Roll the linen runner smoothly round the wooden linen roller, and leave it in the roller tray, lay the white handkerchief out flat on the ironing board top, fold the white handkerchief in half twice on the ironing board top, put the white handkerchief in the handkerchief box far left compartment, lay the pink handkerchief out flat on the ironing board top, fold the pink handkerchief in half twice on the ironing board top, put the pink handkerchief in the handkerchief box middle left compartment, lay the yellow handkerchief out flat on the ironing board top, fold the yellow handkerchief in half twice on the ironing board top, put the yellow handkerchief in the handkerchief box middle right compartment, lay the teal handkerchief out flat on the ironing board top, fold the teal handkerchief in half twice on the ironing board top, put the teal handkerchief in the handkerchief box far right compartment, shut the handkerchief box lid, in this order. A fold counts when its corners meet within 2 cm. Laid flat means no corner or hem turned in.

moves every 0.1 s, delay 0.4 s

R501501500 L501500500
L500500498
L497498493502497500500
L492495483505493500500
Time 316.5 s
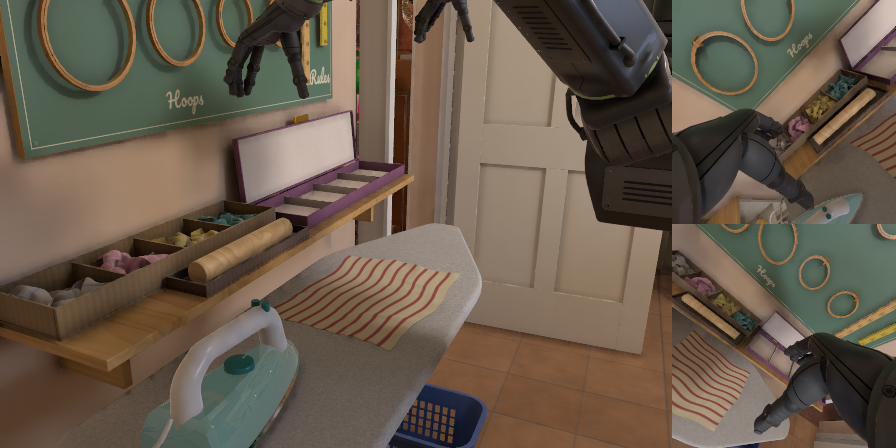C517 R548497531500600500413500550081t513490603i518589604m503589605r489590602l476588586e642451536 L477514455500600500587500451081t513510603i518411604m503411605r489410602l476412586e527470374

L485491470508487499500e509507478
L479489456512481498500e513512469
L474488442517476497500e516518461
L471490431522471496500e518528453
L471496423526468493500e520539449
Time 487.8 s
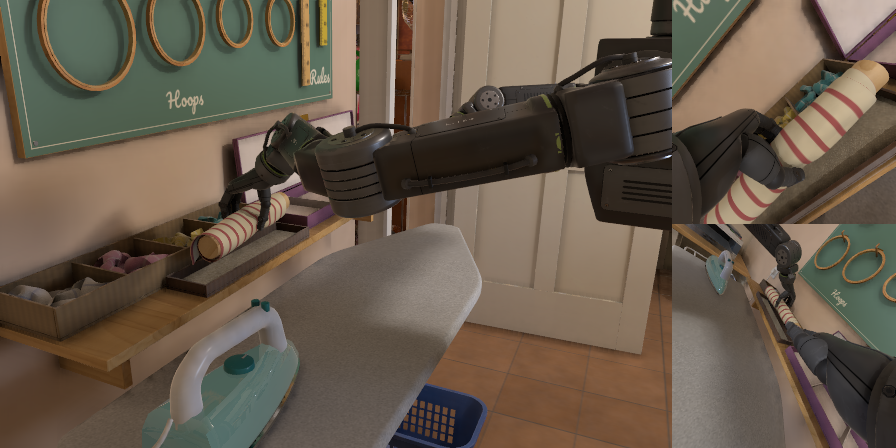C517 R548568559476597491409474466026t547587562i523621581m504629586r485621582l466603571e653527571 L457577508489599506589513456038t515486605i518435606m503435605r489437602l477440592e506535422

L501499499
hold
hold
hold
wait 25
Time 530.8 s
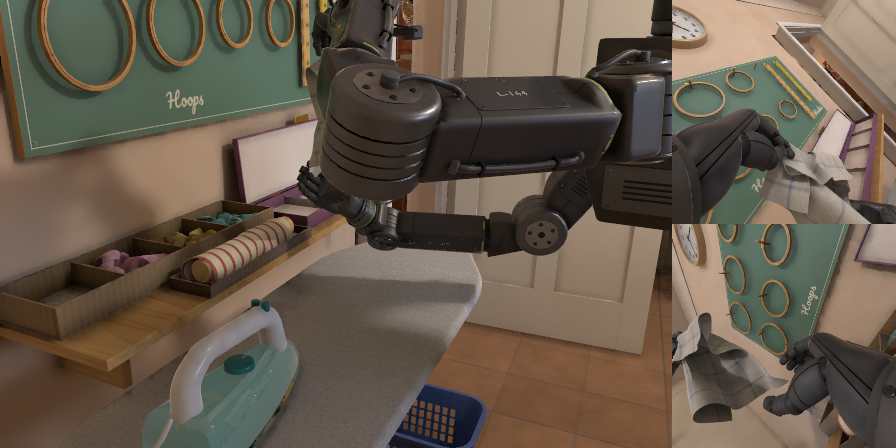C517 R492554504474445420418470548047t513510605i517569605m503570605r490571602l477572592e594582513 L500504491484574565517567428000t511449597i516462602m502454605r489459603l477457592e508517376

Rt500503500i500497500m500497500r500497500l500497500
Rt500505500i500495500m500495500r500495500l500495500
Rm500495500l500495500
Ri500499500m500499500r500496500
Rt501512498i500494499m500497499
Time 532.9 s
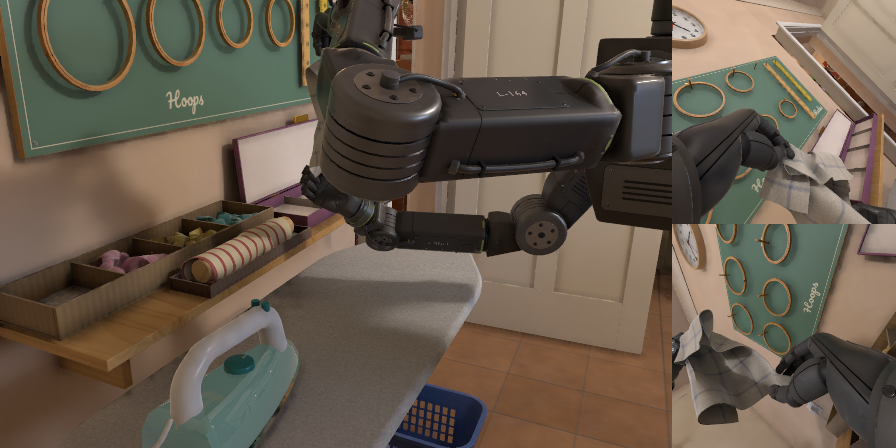C517 R492552502475443421417470548015t513525605i517552605m503554605r489554602l477555592e594582513 L500504491484574565517567428000t511449597i516462602m502454605r489459603l477457592e508517376

Rt500502501i500497501m500495500r500494500l500495500
Rt500503500i500496500m500495500r500494500l500495500
Rt500505500i500495500m500495500r500494500l501495500
Rt500505500i500494499m500495500r500494500l501495500
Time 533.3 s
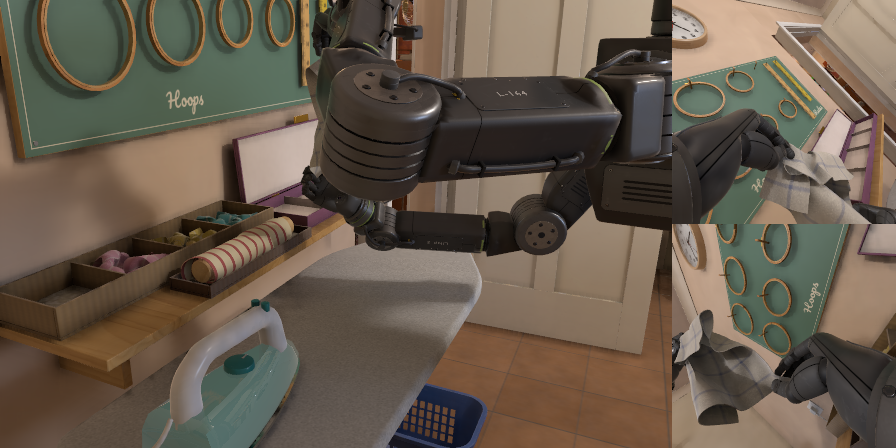C517 R491552502475443421417470548005t513531604i517549605m503549605r490550602l476552592e594582513 L500504491484574565517567428000t511449597i516462602m502454605r489459603l477457592e508517376

Rt500505500m500495500r500495500l500495500
Rt500507499i500494498m500495499l500496500
Rt500510498i500496499m500497499
Rt502520492i499490496m501495497
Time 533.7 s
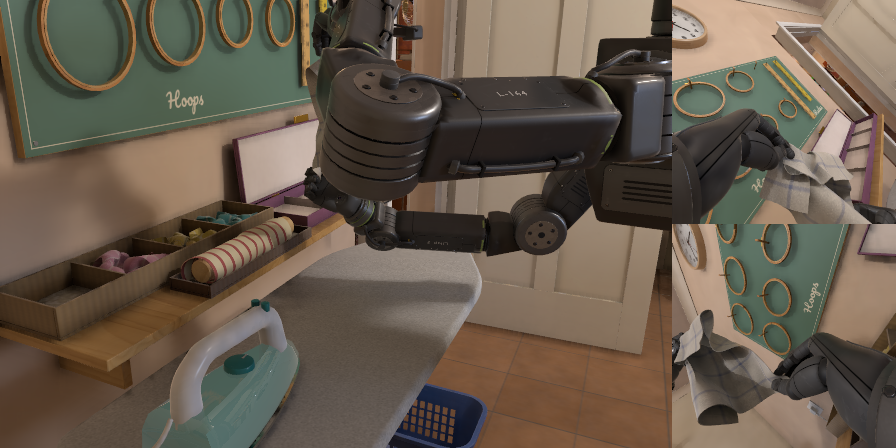C517 R491552502475443421417470548000t513533605i517545606m503544605r490543603l476546592e594582513 L500504491484574565517567428000t511449597i516462602m502454605r489459603l477457592e508517376

Rt503530485i498484493m501492495
Rt504534483i498481491m501489494
hold
hold
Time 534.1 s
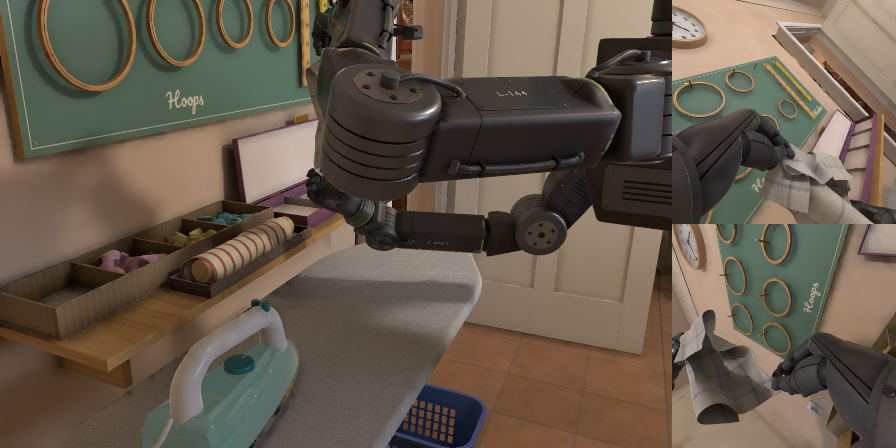C517 R491552502475443421417470548000t513534606i518544606m503541606r490538603l477541592e594582513 L500504491484574565517567428000t511449597i516462602m502454605r489459603l477457592e508517376

hold
hold
hold
hold
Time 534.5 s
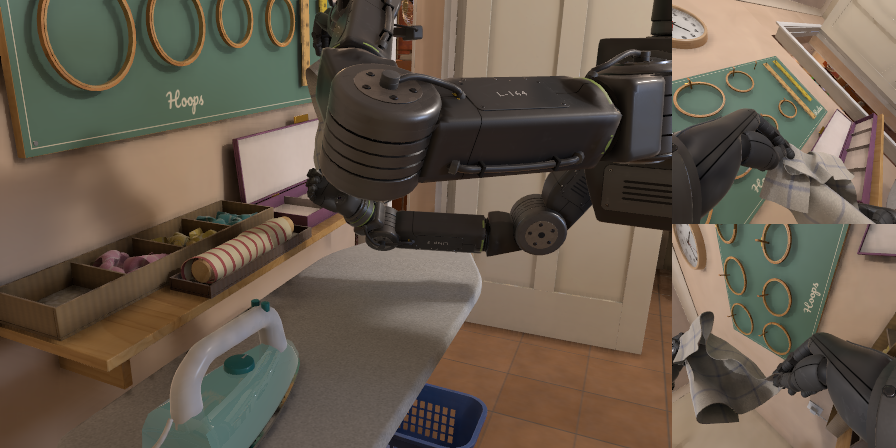C517 R491552502475443421417470548000t512538605i518544606m504540606r490538603l477540592e594582513 L500504491484574565517567428000t511449597i516462602m502454605r489459603l477457592e508517376

hold
hold
hold
hold
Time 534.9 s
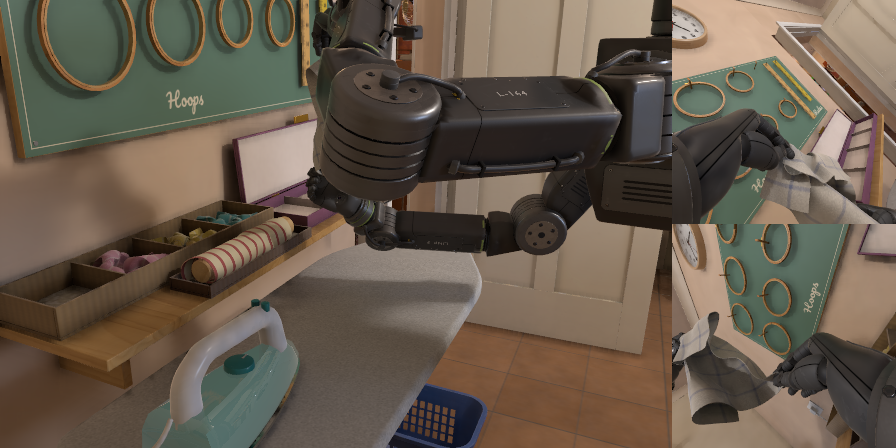C517 R491552502475443421417470548000t512538605i518544606m505540606r490538603l477540592e594582513 L500504491484574565517567428000t511449597i516462602m502454605r489459603l477457592e508517376

hold
hold
hold
hold
